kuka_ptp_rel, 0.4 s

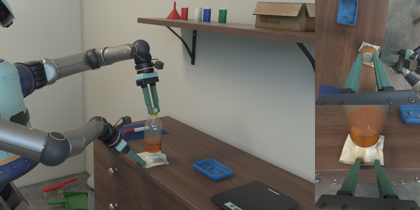R joints 68 -16 -95 72 -150 58 64, 449 259 16, 54 48 -69, 64 -77 -4, 33. L joints 102 66 -85 100 -83 84 4, 486 305 200, 28 -19 -94, -53 -85 2, 24. Torso joints 305. Camera 727 -935 581, -17 95 -28, 98 19 3

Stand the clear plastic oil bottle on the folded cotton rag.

L: PTP_REL {A1 -2.45, A2 0.88, A3 -0.78, A4 1.32, A5 -1.47, A6 -2.82, A7 0.04}
L: GRIP(10.1)
